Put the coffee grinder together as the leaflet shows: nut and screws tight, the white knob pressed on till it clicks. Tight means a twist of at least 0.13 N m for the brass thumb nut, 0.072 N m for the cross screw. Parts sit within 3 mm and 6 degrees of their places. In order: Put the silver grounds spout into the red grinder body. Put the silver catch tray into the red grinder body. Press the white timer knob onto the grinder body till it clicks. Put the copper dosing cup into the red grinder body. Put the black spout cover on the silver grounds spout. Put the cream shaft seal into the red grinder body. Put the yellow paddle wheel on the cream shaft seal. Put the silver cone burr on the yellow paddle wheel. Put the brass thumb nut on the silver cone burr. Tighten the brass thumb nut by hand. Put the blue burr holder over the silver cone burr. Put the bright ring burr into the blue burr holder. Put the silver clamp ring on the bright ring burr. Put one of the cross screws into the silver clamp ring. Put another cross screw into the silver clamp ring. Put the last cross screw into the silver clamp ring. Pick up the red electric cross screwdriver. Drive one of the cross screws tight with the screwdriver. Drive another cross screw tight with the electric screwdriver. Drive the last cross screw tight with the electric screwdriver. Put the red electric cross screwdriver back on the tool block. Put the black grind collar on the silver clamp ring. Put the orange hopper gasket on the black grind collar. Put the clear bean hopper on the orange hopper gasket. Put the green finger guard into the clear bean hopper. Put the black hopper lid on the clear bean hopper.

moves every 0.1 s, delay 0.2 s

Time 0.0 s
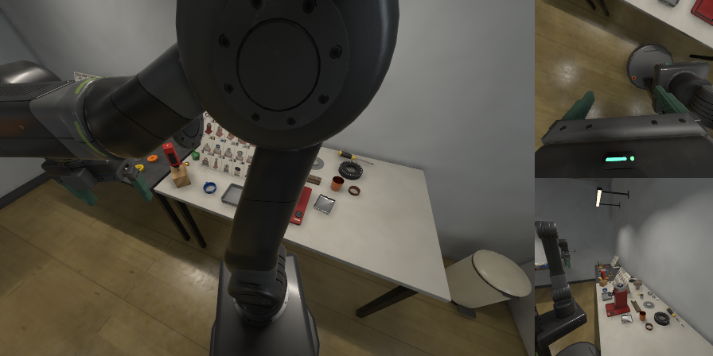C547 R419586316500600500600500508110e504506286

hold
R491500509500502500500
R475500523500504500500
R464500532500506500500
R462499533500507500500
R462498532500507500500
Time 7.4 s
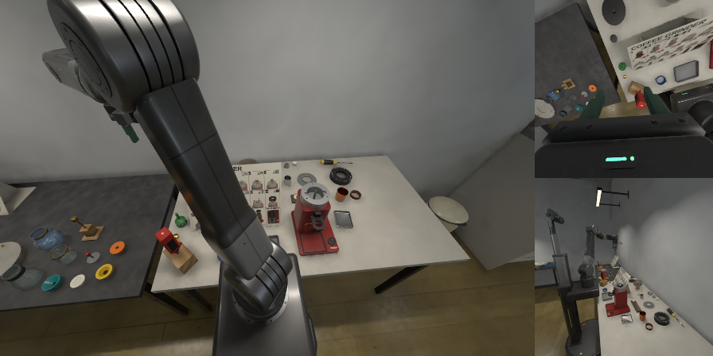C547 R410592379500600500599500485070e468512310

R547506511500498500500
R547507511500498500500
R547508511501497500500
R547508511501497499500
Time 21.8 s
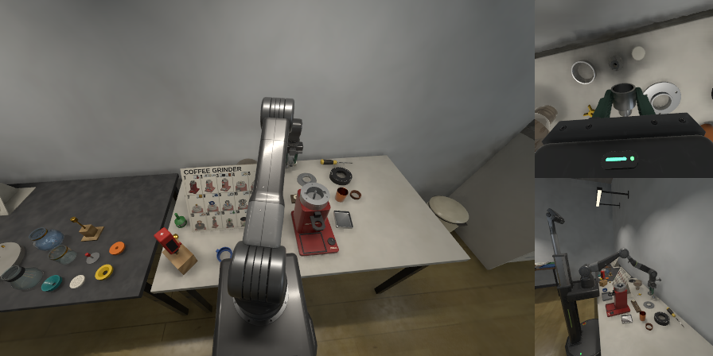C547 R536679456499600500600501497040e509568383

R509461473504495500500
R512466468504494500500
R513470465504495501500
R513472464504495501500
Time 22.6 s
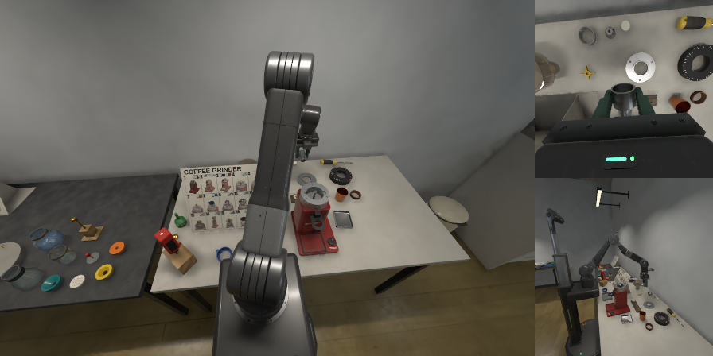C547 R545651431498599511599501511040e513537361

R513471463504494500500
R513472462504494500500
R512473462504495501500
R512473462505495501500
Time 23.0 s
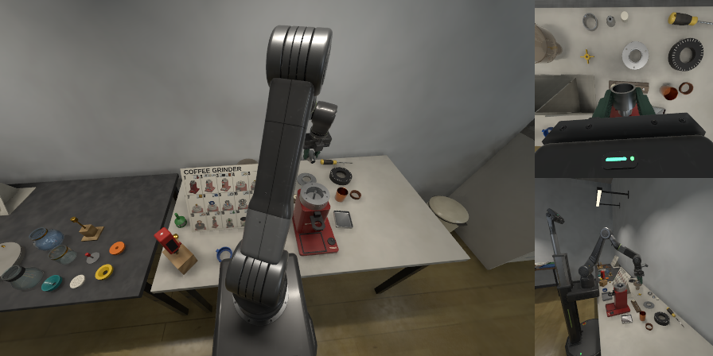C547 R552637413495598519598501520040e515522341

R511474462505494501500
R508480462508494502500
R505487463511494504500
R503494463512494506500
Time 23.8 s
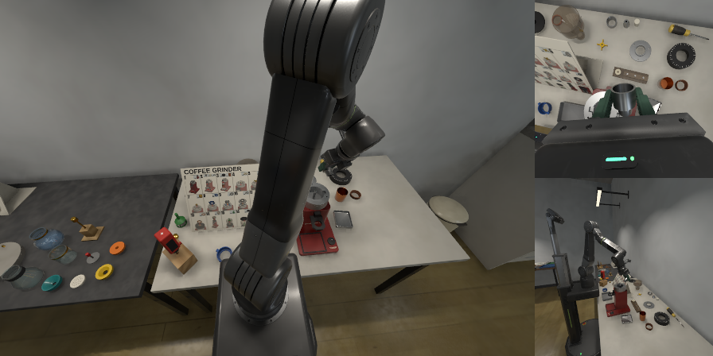C547 R557626381478587545592503538040e517510312

R498502465515493507500
R498502465515493507500
R498501465514494507500
R498502465514494507500
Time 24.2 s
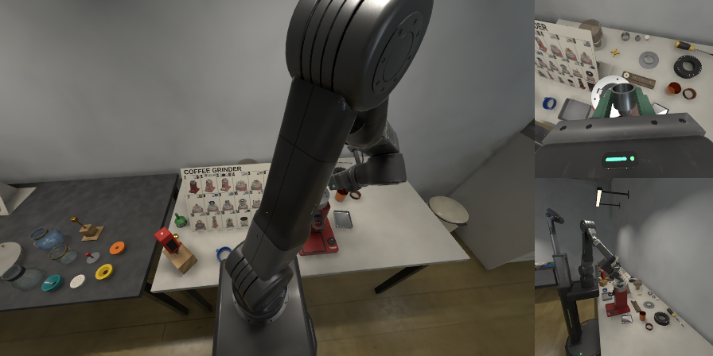C547 R557627366465571561588503548040e524511306

R497504466515494507500
R495506472514494508500
R494508479514495508500
R492512487514496509500
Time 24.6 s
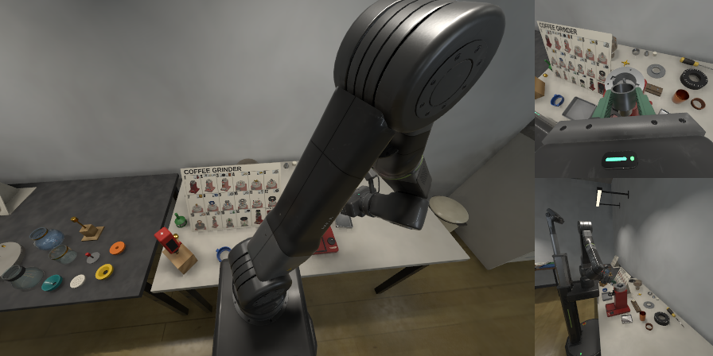C547 R556629351452552571583501555040e539515303

R491514493514498510500
R491515497514498510500
R490515499514498510500
R490516499513499511500
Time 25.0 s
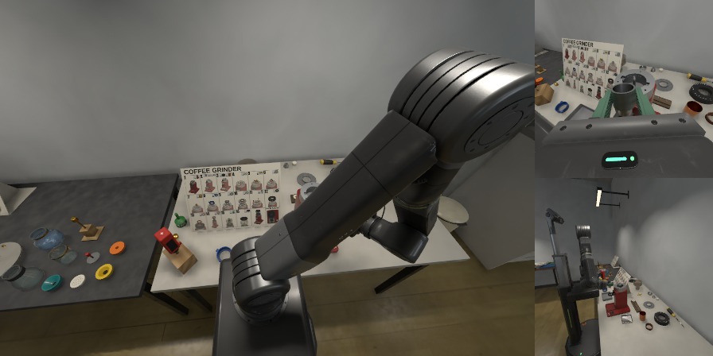C547 R553635347443528578581500559040e559527303

R491518498513499510500
R492518498511498508500
R494517498508498506500
R496517499
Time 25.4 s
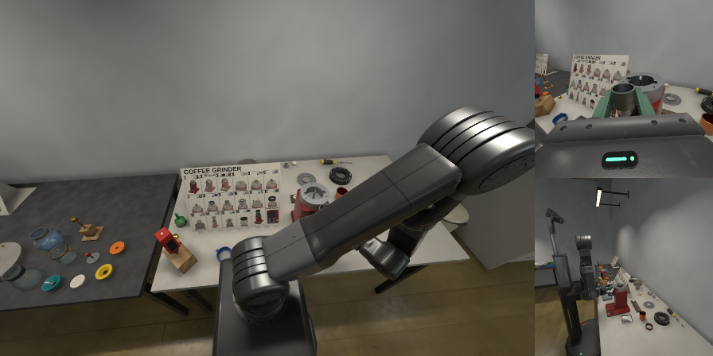C547 R549642346439504579579500561040e578546305

R498516499
R498509499
R499502500
hold
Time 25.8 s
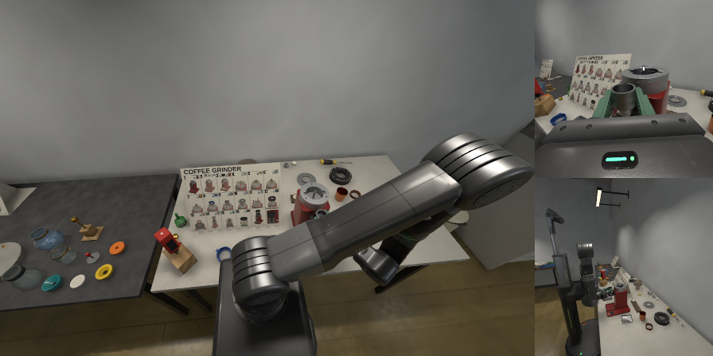C547 R548649346439499579579500561040e584555307

hold
hold
hold
R499500501
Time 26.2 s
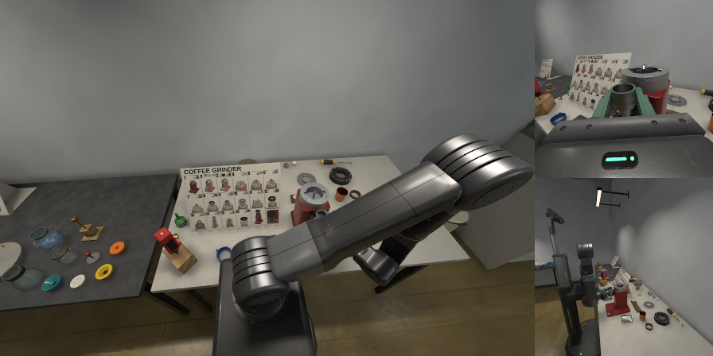C547 R548648346439500579579500561040e584554307

hold
hold
R499500500
hold
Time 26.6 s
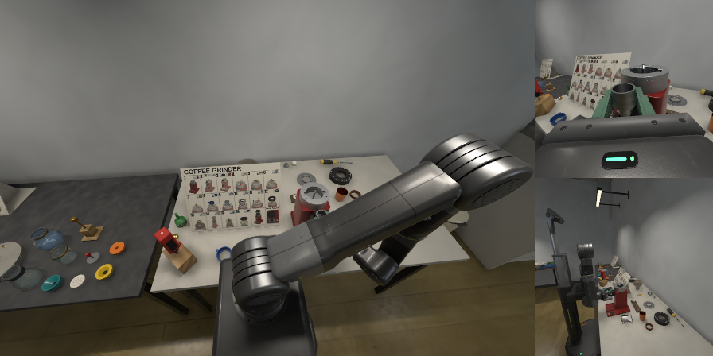C547 R548649346439500579579500561040e584555307

hold
R498501501
R498503501
R498505501
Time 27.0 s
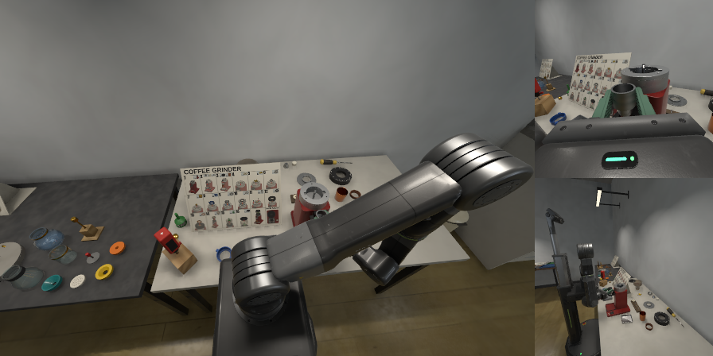C547 R548649346439500579579500561040e584555307

R497506500
R498507500
R499507501
R499507501
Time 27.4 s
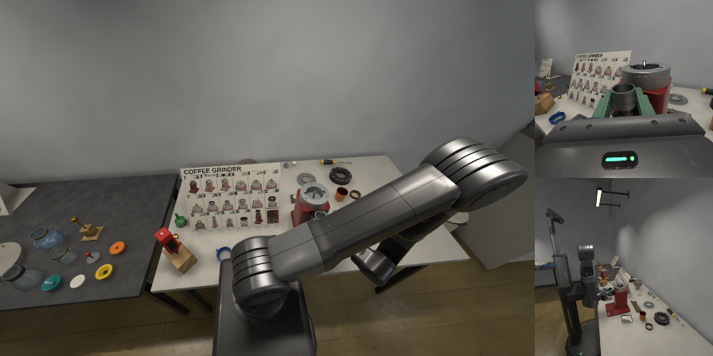C547 R548652347439500579579500561040e586558308

R499507500
R498507500
R498505500
R498503500
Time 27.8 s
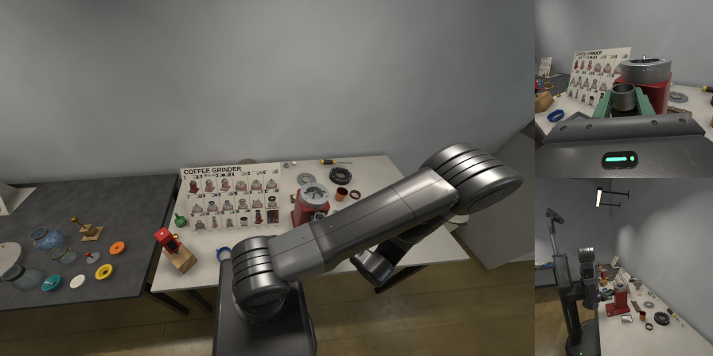C547 R548655347439500579579500561040e588561308

R498502500
hold
hold
hold
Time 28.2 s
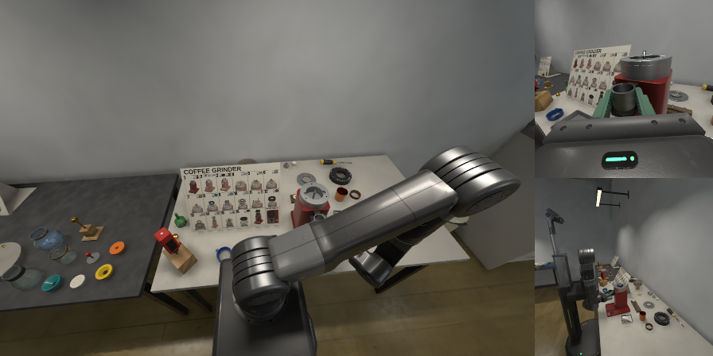C547 R547656347439500579579500561040e588562308

R498500500
R498501500500500500514
R499500500500500500512
hold
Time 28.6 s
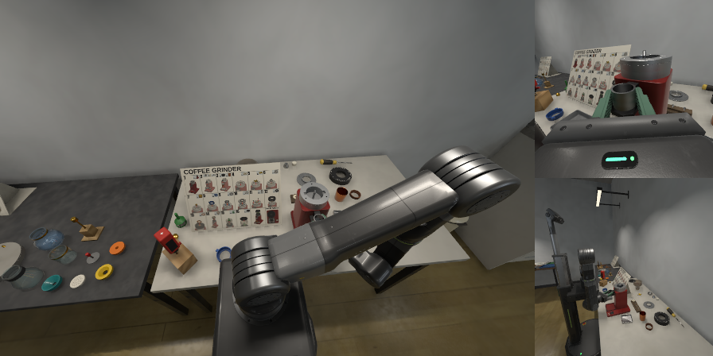C547 R547656347439500579579500561040e588563308

hold
R499500500
hold
hold
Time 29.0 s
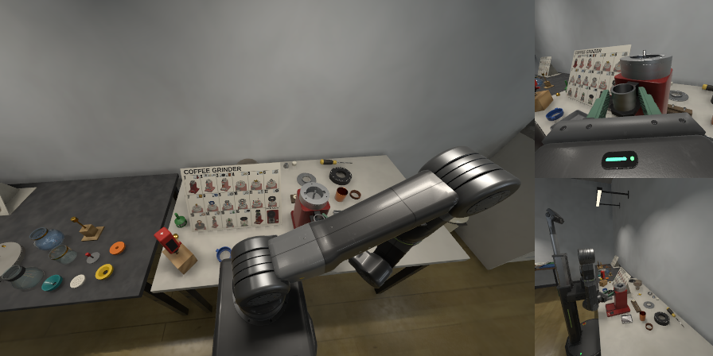C547 R548656347439500579579500561052e589563308

hold
hold
hold
R506499491
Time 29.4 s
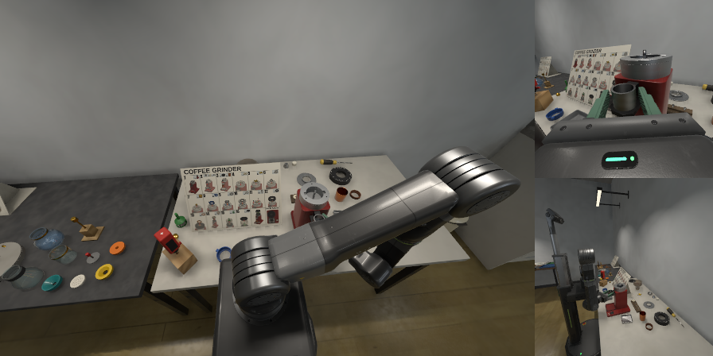C547 R548656347439500579579500561052e589563308

R514499481500500500528
R520499478497500502500
R521500481493499504500
R518501491489499506500
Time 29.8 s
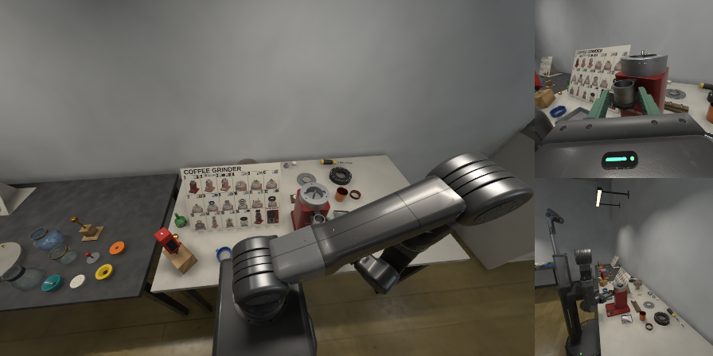C547 R553656340439500579579502561052e589562302

R514501500486499508500
R513501504485498508500
R512500504485498508500
R512501504485499508500
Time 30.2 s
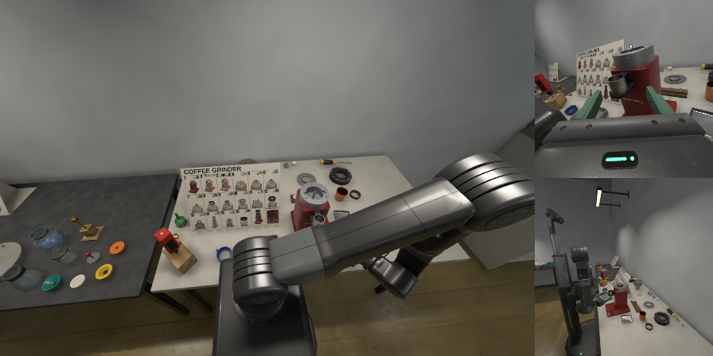C547 R560657338437507577577520561080e588559300

R511501503485499508500
R511500503485499508500
R511500503485499508500
R512500503485498508500
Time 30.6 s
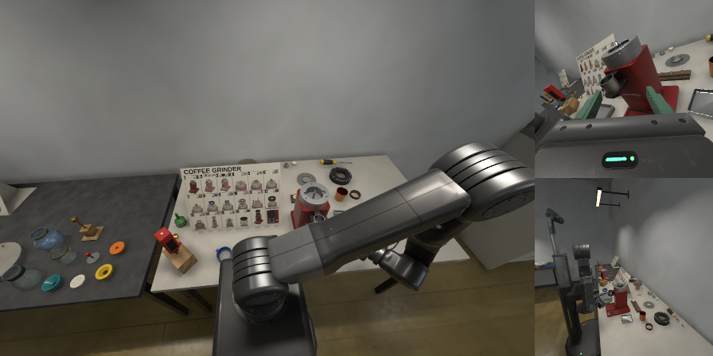C547 R566657339433518572571546554080e585554303

R512500503485498508500
R511500502485499508500
R511500502485499508500
R511500503486499508500
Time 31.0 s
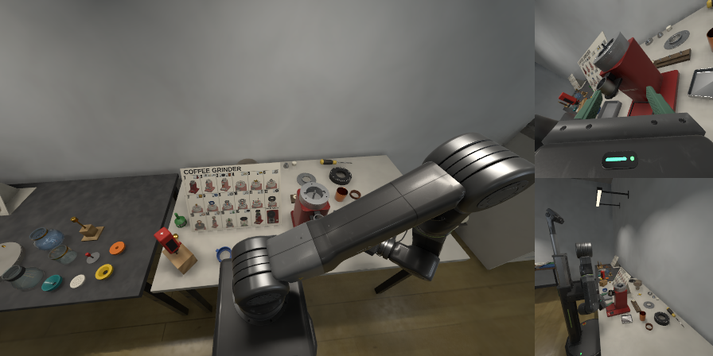C547 R572657340429525566562566542080e583553306

R511501503486498508530
R512501502485498508500
R512502503485499508500
R511504506485501506500
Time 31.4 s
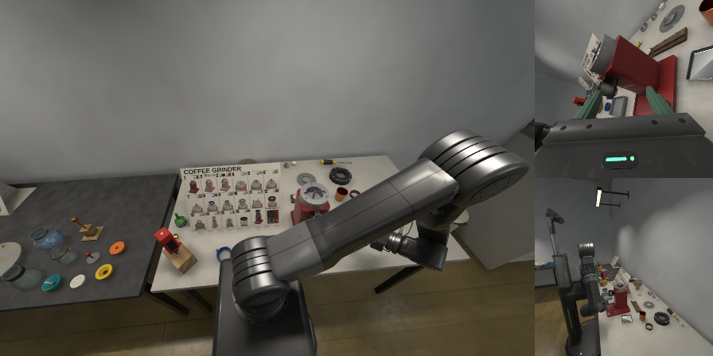C547 R577658341424529559553580529080e583554308

R511506509484503505500
R511507510484503504500
R511508510484503504500
R512508511483503504500
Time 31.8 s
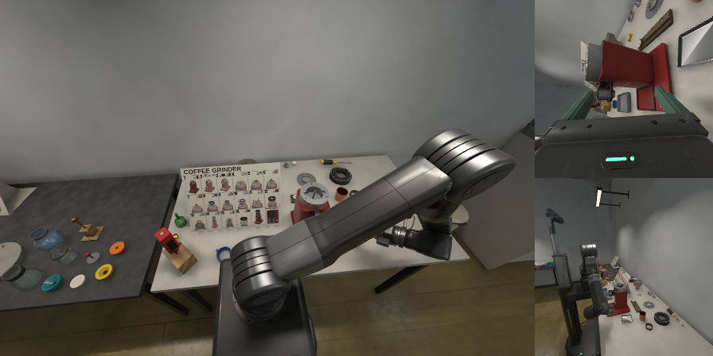C547 R583660345422536552545589505110e583556313

R511508511483503503500
R511509511484503503500
R511509510484503504500
R511508510484503504500
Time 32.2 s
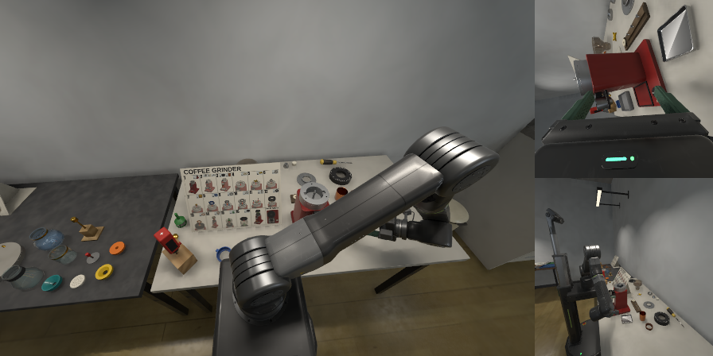C547 R589664349422544545539590479110e583559318

R510507509484503504500
R510507510484503504500
R511507510484503503500
R510507509484503503500
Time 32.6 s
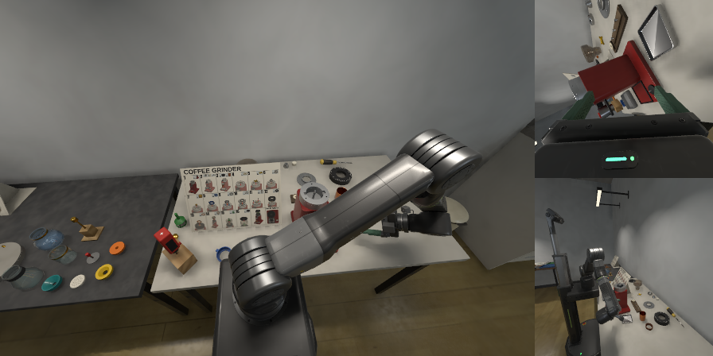C547 R593667353421548538532585458110e584562322

R510508509484503504500
R510508509484504504500
R507509509484504503500
R504511509484505501500
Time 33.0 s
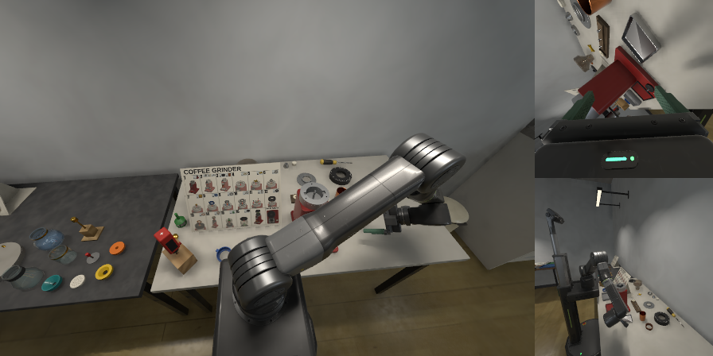C547 R599672358419552528524572434110e585570328

R502513510484507500500
R501513510485507500500
R501513510485507500500
R501513510485507500500
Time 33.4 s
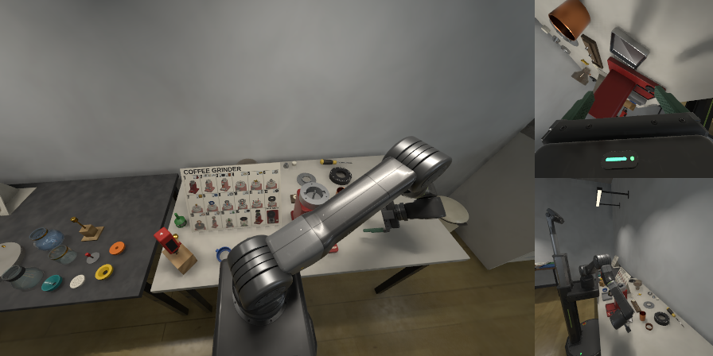C547 R600677362421557522516554417110e585574333

R501514510485507500500
R501514509484507500500
R501513509484507500500
R500513509485507500500
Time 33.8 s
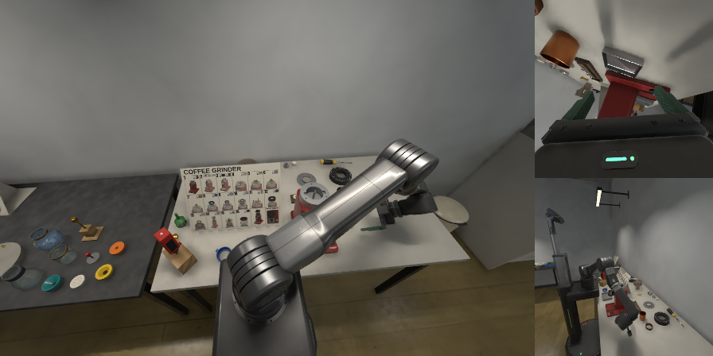C547 R601683367422561516506532405110e584580338

R500512509485507500500
R500510508487506500500
R500509506489505500500
R501507504492504500500
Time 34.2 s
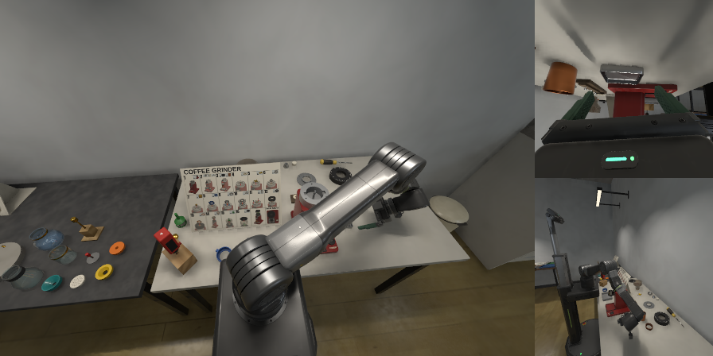C547 R602689371423563509496510401110e584586343

R500504503495502500500
R500501501497501500500
R499500500
hold
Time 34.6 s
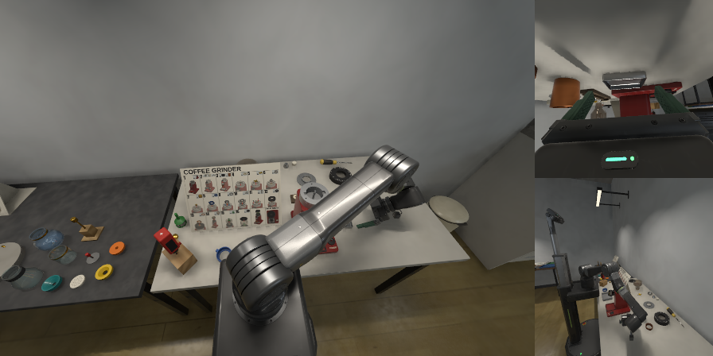C547 R602691372423564506492500400110e584589344

hold
hold
R499499499
R499499498
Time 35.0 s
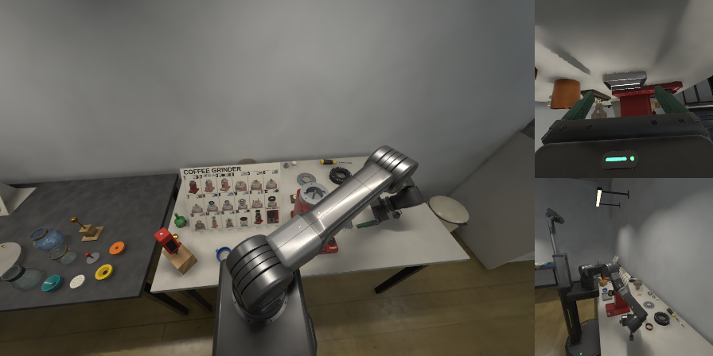C547 R602691372423564506492500400110e584589345

hold
hold
hold
R495502500500500500494
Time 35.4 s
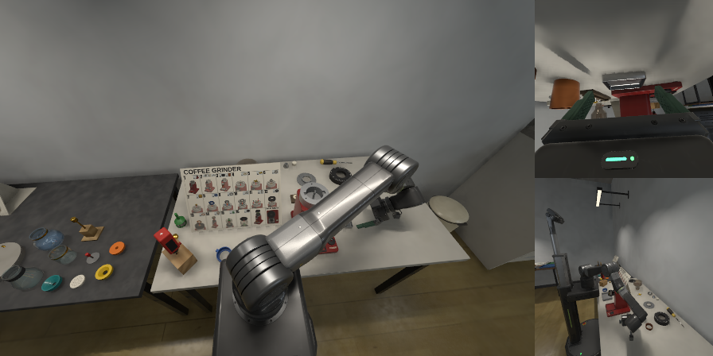C547 R602691372423564506492500400110e584589344

R490506500
R486510500
R484511499501500499500
R485510499
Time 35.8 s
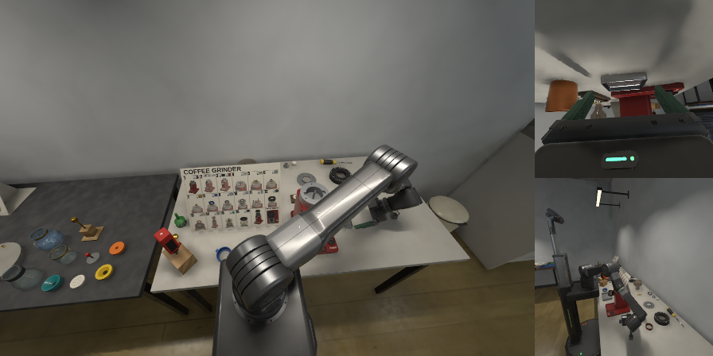C547 R599694372423564506492500400104e583589345

R487508499
R490506499
R493504500
R496501500500501500503
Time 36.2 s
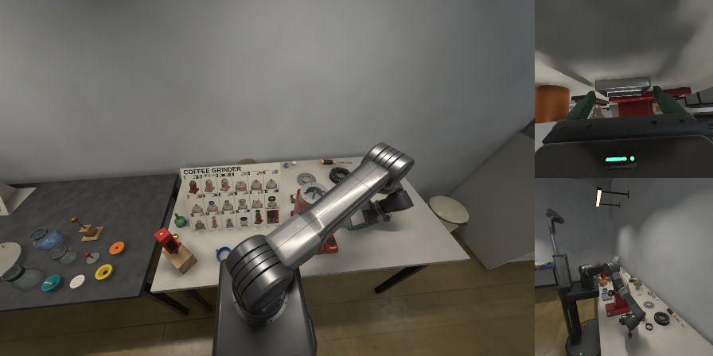C547 R594698372424564507492501400104e582588347

hold
hold
R500499499500500499495
hold
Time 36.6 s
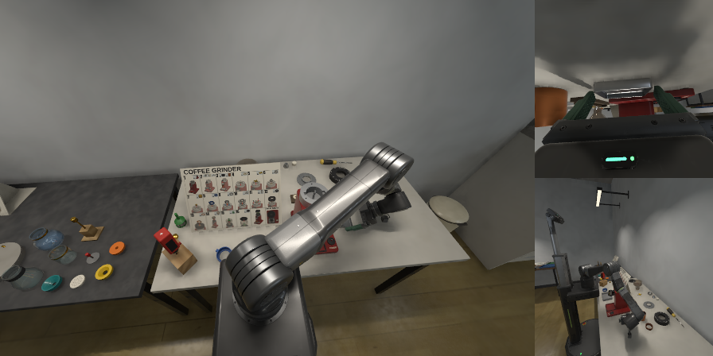C547 R592699372424564507491501400107e582588347

hold
hold
R499499499500500500494
hold
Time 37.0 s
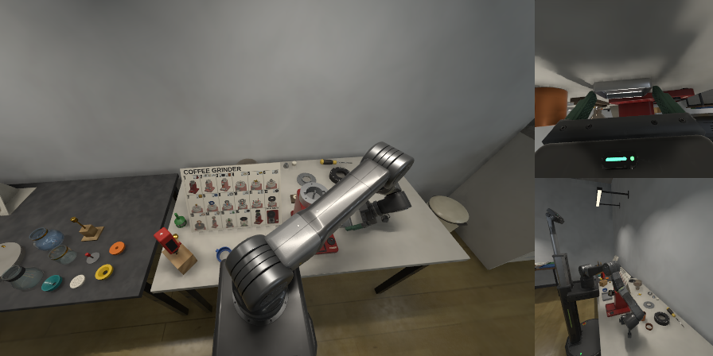C547 R593699372424565507491501400102e582588347

R499499500500500500494
hold
R499500499500499500496
hold
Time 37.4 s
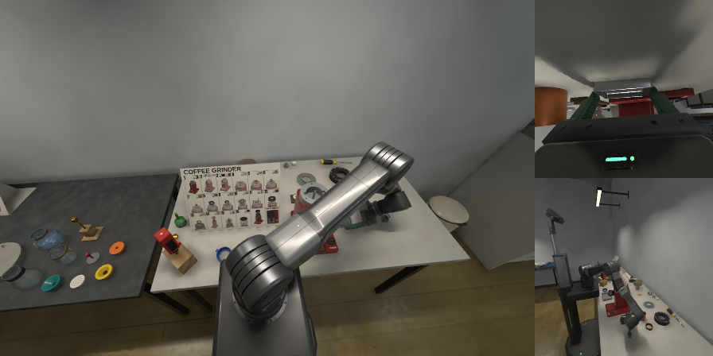C547 R592699372424565507491500400090e582588347

R499500499500500500500
hold
hold
R500489498
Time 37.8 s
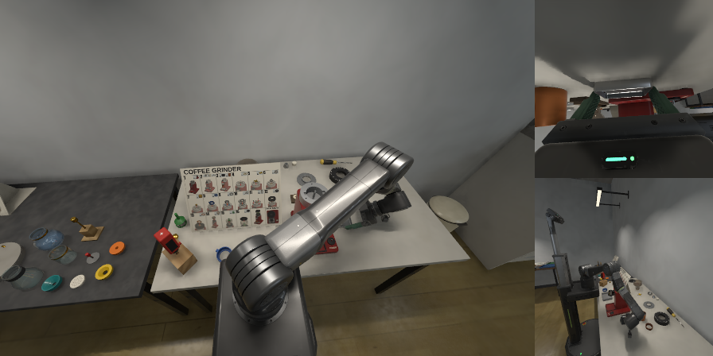C547 R593699372424565507492500400089e582588347

R500478497
R501470493500503500500
R501470488500506500500
R500480481500510500500
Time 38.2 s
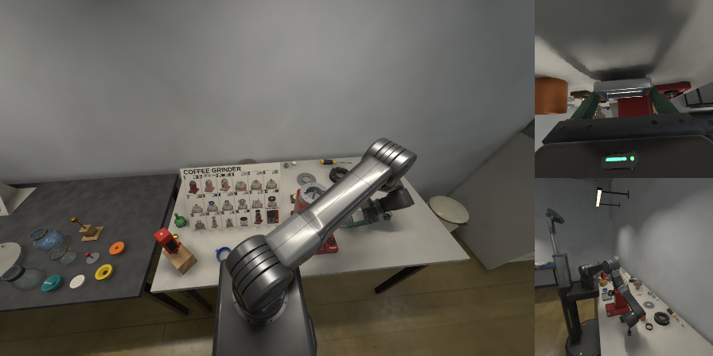C547 R593691371424565508490500401089e581581345

R498492475500514501500
R496498472501516501500
R496498472500517500500
R496498471500517500500
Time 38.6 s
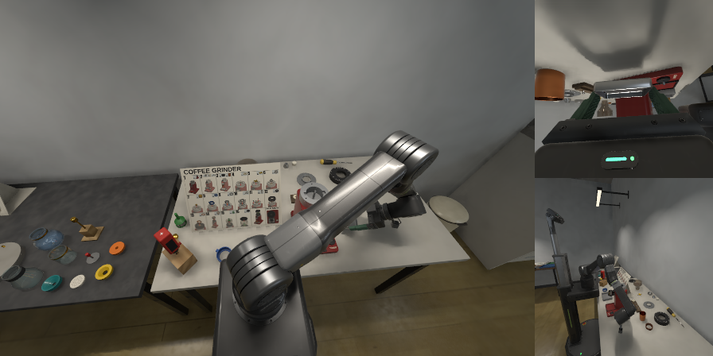C547 R593686363426564521473500404089e582573338

R497498471500516500500
R498497471500516500500
R497497471500516500500
R491498475500517500500
